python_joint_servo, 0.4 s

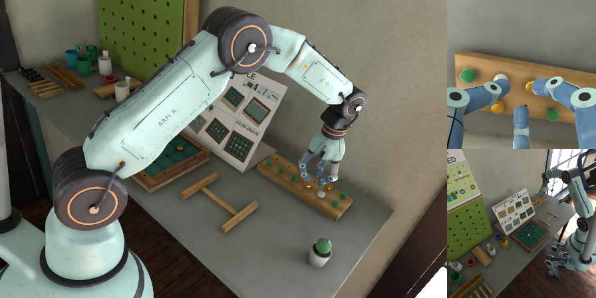R joints 35 33 79 8 59 -96, 459 -324 93, 0 0 -100, 53 85 0, 28, tips 0 -22 147, 19 11 147, -19 11 146. Torso joints 155. Base. Camera -320 -393 678, 73 35 -59, 50 -86 12
arm.servo_j([0.608, 0.573, 1.385, 0.131, 1.029, -1.678])
arm.gripper.move(0.028)
arm.move_thumb(0.000, -0.022, 0.147)
arm.move_index(0.019, 0.011, 0.147)
arm.move_middle(-0.019, 0.011, 0.146)
torso.move(0.155)
base.move(0.000, 0.000, 0.000)

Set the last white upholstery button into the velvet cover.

arm.servo_j([0.637, 0.686, 1.310, 0.136, 0.987, -1.704])
arm.move_index(0.019, 0.011, 0.146)
arm.move_middle(-0.018, 0.011, 0.147)
